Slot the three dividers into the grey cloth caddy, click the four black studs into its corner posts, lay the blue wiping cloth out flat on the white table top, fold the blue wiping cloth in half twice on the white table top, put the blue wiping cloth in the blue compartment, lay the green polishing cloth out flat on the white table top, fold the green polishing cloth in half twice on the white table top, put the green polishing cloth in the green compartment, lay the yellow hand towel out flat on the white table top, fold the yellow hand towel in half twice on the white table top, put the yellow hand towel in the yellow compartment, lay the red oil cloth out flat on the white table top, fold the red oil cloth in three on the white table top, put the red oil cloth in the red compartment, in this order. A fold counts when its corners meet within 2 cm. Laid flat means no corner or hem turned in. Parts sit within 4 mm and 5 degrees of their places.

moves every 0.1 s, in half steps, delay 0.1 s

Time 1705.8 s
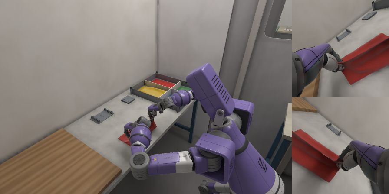C532 R505718525491599507419488557000t516541623i521553626m504551624r488547622e600673536 L468719478491599507578512438000t515460625i522449626m503452626r488453622e490676383

R469536525482504475500 L466532524480498476500
R476530522485502481500 L469528519485498481500
R483522514489502488500 L478520513489498488500
R492510508497502495500 L489510507495498495500
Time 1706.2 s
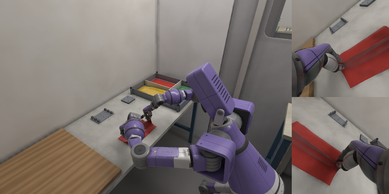C532 R499726529509599493420512559000t516541623i521553626m504551624r488547622e589673531 L462725483509599493578489439000t515460625i522449626m503452626r488453622e491675396

R497504503500500498500
R500500502
hold
hold
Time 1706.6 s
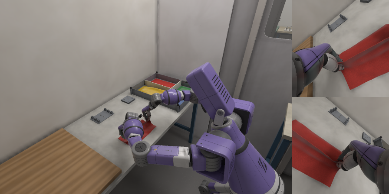C532 R498727530512599491421515559000t516541623i521553626m504551624r488547622e587673529 L461727484512599491579485440000t515460625i522449626m503452626r488453622e492675399

hold
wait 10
R495502503500500498500 L497502503497500497500
R489506507497502495500 L491504506497498495500
R486510511494504491500 L486508509494496493500
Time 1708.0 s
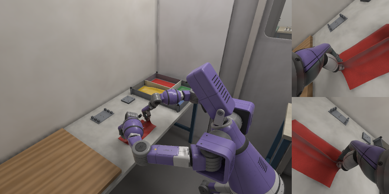C532 R497727531513599490421516559000t516541623i521553626m504551624r488547622e586673529 L461727484513599490579484440000t515460625i522449626m503452626r488453622e492675400

R483512514492504490500 L482512512492496490500
R479512517492504490500 L481514515492496490500
R481512517493504489500 L483512514493496489500
R485510514494502493500 L484512512494498493500
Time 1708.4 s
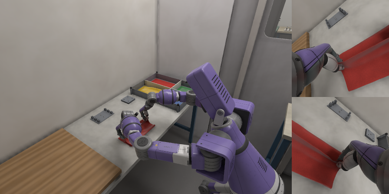C532 R494730534520597483425526560000t516541623i521553626m504551624r488547622e579674524 L457730487521597485579474444000t515460625i522449626m503452626r488453622e494675408

R488510511497502495500 L488510509495500495500
R490512510497502497500 L488510509497500497500
R490512508497502497500 L488512509497498497500
R488512509 L489514507497498497500
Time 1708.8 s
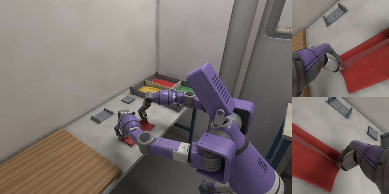C532 R491732536524595480427531560000t516541623i521553626m504551624r488547622e572675518 L455732489525595483578469445000t515460625i522449626m503452626r488453622e497676417

R490512508499502496500e472506474 L491512506497500497500
R491510506 L493510506
R495506505500500498500 L495506505498500498500
hold
